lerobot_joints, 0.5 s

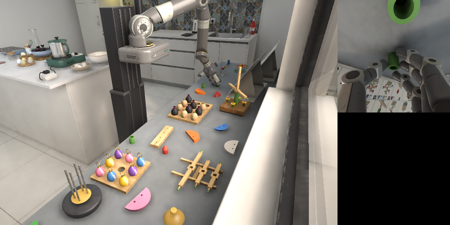R joints -49 65 19 106 -143 34 46, 360 538 839, 36 36 -86, -65 76 4, 26, tips 0 -26 176, 30 14 179, 0 23 178, -30 7 178. Torso joints 922. Base. Camera 840 -1044 1451, -45 76 -48, 87 49 -3
{"j1.pos": -48.6, "j2.pos": 64.7, "j3.pos": 18.9, "j4.pos": 105.8, "j5.pos": -143.2, "j6.pos": 34.2, "j7.pos": 45.7, "grip.pos": 17, "thumb_x.pos": 0.0, "thumb_y.pos": -26.0, "thumb_z.pos": 176.3, "index_x.pos": 30.3, "index_y.pos": 13.7, "index_z.pos": 178.5, "middle_x.pos": 0.0, "middle_y.pos": 23.2, "middle_z.pos": 178.4, "ring_x.pos": -30.3, "ring_y.pos": 7.4, "ring_z.pos": 178.4, "t1.pos": 921.6, "forward.pos": 0.0, "left.pos": 0.0, "turn_left.pos": 0.0}

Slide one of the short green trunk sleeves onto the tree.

{"j1.pos": -49.4, "j2.pos": 62.7, "j3.pos": 18.1, "j4.pos": 107.0, "j5.pos": -141.8, "j6.pos": 33.5, "j7.pos": 45.7, "grip.pos": 6, "thumb_x.pos": 0.0, "thumb_y.pos": -21.8, "thumb_z.pos": 175.2, "index_x.pos": 30.3, "index_y.pos": 9.2, "index_z.pos": 177.4, "middle_x.pos": 0.0, "middle_y.pos": 20.2, "middle_z.pos": 177.4, "ring_x.pos": -30.3, "ring_y.pos": 4.2, "ring_z.pos": 177.4, "t1.pos": 921.3, "forward.pos": -0.1, "left.pos": 0.0, "turn_left.pos": 0.0}
